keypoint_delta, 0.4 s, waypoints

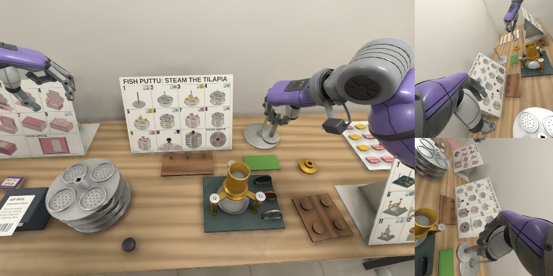R 179 318 350, 18 95 26, -77 -3 64, 4, tips 15 37 125, 24 54 125, 6 58 126, -10 43 56. L -356 257 351, 0 100 0, -77 0 -64, 52, tips 15 -13 125, 24 -80 125, 6 -80 125, -10 -40 66. Base. Head 0 48. Camera 621, 0 74 67, 100 0 0

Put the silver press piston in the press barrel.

R501500501496500503503500497t499513496i499496498m500491495r500500500 L501500501503500502496500497t500500500i500501500m500501500r500500499 B489524516 E500500
